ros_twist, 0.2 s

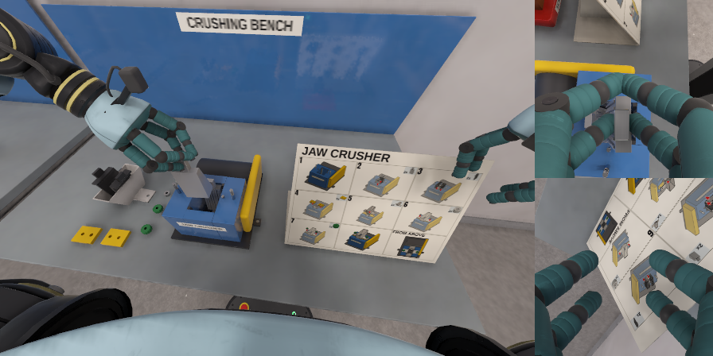R 331 -332 314, 0 -1 -100, 87 49 0, 36, tips 19 -26 131, 19 26 131, -19 26 131, -19 -26 131. L 341 180 308, 1 -64 -77, -100 -1 0, 0, tips 18 4 128, 19 -5 130, -19 -12 130, -19 9 131. Camera 127 7 546, 60 5 -80, 9 -100 0

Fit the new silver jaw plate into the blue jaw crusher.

right_twist: {linear: {x: 0.000, y: 0.000, z: 0.000}, angular: {x: 0.00, y: 0.00, z: 0.00}}
right_gripper: {position: 0.037}
right_thumb: {thumb_x: 0.000, thumb_y: 0.000, thumb_z: 0.000}
right_index: {index_x: 0.000, index_y: 0.000, index_z: 0.000}
right_middle: {middle_x: 0.000, middle_y: 0.000, middle_z: 0.000}
right_ring: {ring_x: 0.000, ring_y: 0.000, ring_z: 0.000}
left_twist: {linear: {x: -0.003, y: -0.002, z: -0.079}, angular: {x: 0.00, y: 0.00, z: -0.07}}
left_gripper: {position: 0.000}
left_thumb: {thumb_x: 0.000, thumb_y: 0.000, thumb_z: 0.000}
left_index: {index_x: 0.000, index_y: 0.000, index_z: 0.000}
left_middle: {middle_x: 0.000, middle_y: 0.000, middle_z: 0.000}
left_ring: {ring_x: 0.000, ring_y: 0.000, ring_z: 0.000}
